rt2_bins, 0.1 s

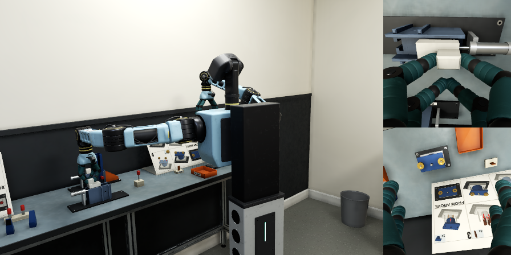R 547 -159 360, 0 0 -100, 0 100 0, 112, tips 19 -66 131, 19 66 131, -19 66 131, -19 -66 131. L 409 582 115, 0 -2 -100, -20 98 -2, 19, tips 19 19 130, 19 -16 130, -19 -5 131, -19 4 131. Base. Camera -1015 758 579, 88 -45 -17, -46 -89 -4

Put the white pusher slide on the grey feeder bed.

0 128 128 128 128 128 128 0 128 128 128 128 128 128 128 128 128 128 128 128 128 128 127 128 128 128 245 128 128 128 128 128 128 128 128 128 128 128 128 128 128 128
